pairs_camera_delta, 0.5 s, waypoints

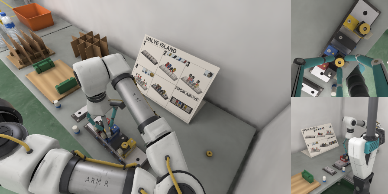R -156 129 662, -3 65 76, -59 60 -54, 30, tips 0 -22 199, 19 11 199, -18 11 200. Base. Camera 696, 2 -66 -75

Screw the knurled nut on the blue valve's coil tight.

position x=+0 y=+0 z=-1 rotation rx=+0.9 ry=-25.4 rz=-29.3 grip=+1 thumb thumb_x=+0 thumb_y=+0 thumb_z=+0 index index_x=+0 index_y=+0 index_z=+0 middle middle_x=+0 middle_y=+0 middle_z=+0 | base forward=+0 left=+0 turn_left=+0.0
